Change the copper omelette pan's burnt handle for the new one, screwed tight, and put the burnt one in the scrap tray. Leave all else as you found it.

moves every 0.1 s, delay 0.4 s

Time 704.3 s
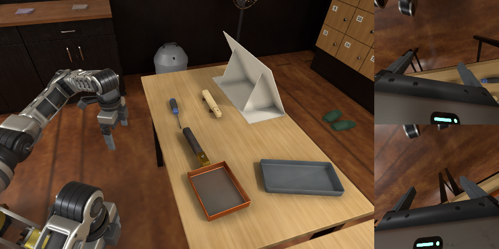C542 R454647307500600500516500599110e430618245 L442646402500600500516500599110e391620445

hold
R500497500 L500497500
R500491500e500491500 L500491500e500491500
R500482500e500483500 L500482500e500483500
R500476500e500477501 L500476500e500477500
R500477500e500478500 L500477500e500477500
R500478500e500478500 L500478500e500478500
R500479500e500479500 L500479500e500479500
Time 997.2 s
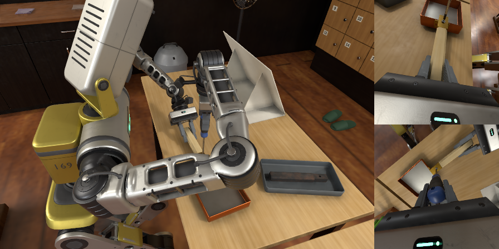C542 R515628397500600501505499600033e523589326 L505674423529557423407500464029e437620510

hold
hold
hold
R500500501
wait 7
R499500500
R499501500
R500502500
R500502500
R500502500
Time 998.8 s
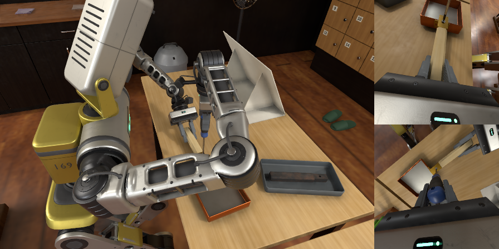C542 R515628397500600501505499600033e523589326 L505674423529557423407500464029e437620510

R500503500
R500503500
R500503500
hold
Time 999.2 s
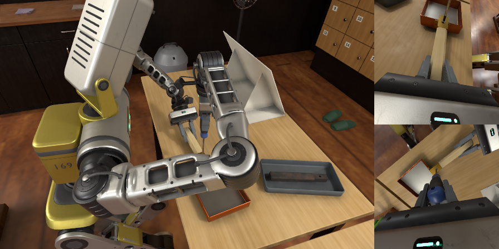C542 R515629397500600501505499600033e524590326 L505674423529557423407500464029e437620510

R501503500
hold
R501502500
R500503500
R500504500
R500505500
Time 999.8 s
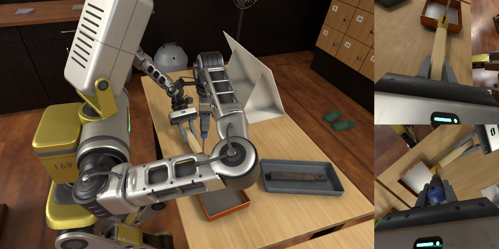C542 R515629397500600501505499600033e524590326 L505674423530557423407500464029e437620510

hold
R500506500500503500500
R500506500500514500500
R500506500500524500500
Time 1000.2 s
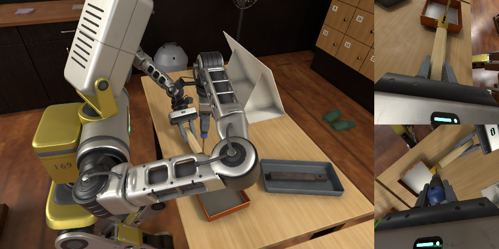C542 R515629397500600501505499600033e524590326 L505674423530557423407500464029e437620510

R500505500500529500500
R502506500500529501500
R502506500500529501500
R500506499500530500500
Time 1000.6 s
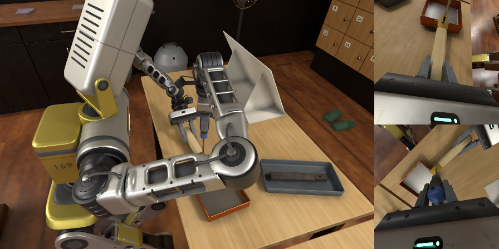C542 R515630397500600501519499598033e524590326 L505674423530557423407500464029e437620510

R500506499500531500500
R500506501499529500500
R500506501499522500500
R500505500500515500500
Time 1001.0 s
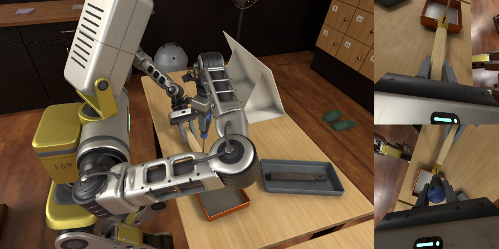C542 R515630397500600501557499582033e523588326 L505674423530557423407500464029e437620510

R500500500500494500500
hold
R500499500500496500500
hold
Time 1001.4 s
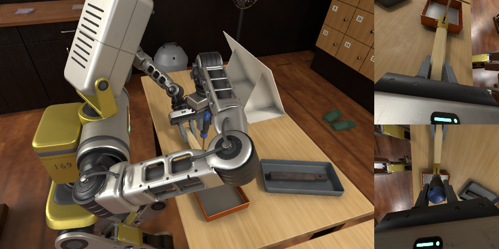C542 R515630397500600500579499561034e522585326 L505674423530557423407500464029e437620510

hold
R500502500
R500505500
R500507500
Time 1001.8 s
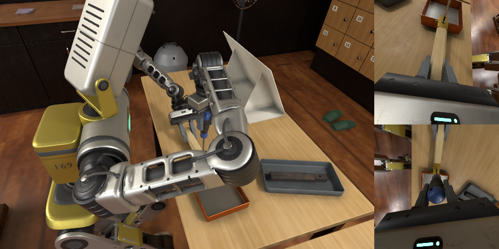C542 R515630397500600501576499565034e522586326 L505674423529557423407500464029e437620510

R500508500
R500508500500501500500
R500508500500502500500
R502508500500504501500
R502508500500504501500
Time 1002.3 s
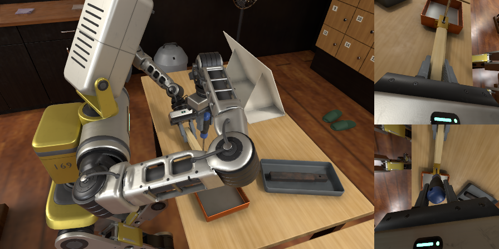C542 R515630397500600501576499565034e522586325 L505674423530557423407500464029e437620510

R500508500500504500500
R499508500500505499500
R501508500500505500500
R500508500500504500500
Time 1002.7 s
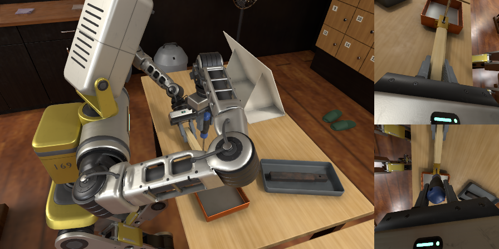C542 R515630397500600501578499563034e522586325 L505674423530557423407500464029e437620510

R500508500500504500500
R500508500500506500500
R502507500500506501500
hold
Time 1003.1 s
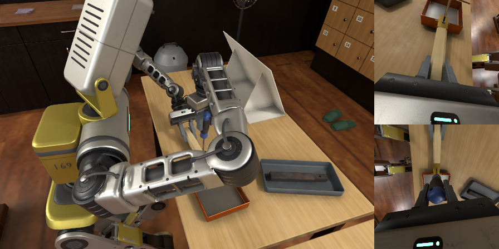C542 R515630397500600501582499558034e522586325 L505674423530557423407500464029e437620510

R501507499500504500500
R500508499
R500508501499504500500
hold
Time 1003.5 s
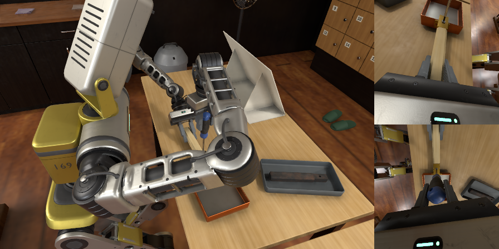C542 R515630397500600501584499554034e522585325 L505674423530557423407500464029e437620510

hold
R500507500500504500500
hold
hold
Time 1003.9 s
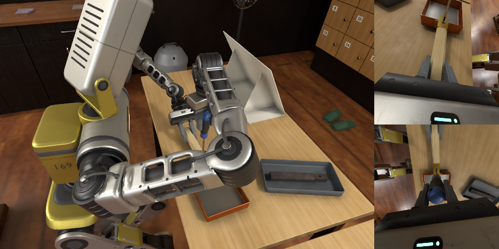C542 R515630397500600501585499552034e522585325 L505674423530557423407500464029e437620510

R502508499500503501500
R502508499500504501500
R500508499500504500500
R500508501499505500500
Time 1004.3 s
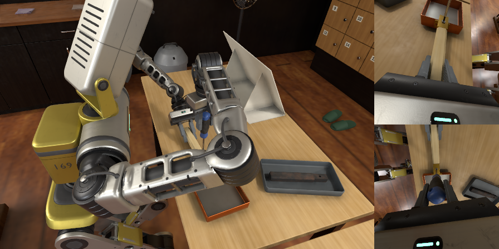C542 R515630397501600501586499551034e522585325 L505674423530557423407500464029e437620510

R500507501499506500500
R500507499500506500500
R501508499500506500500
R501508499500506500500
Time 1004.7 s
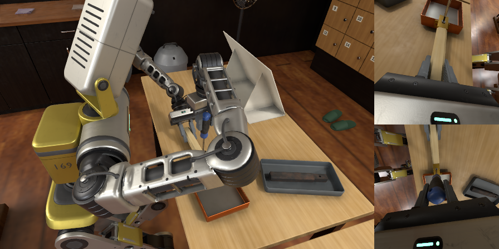C542 R515630397501600501588499548034e522585325 L505674423530557423407500464029e437620510

R500508501499506500500
R500507501499505500500
R502508499500505501500
R502508499500506501500
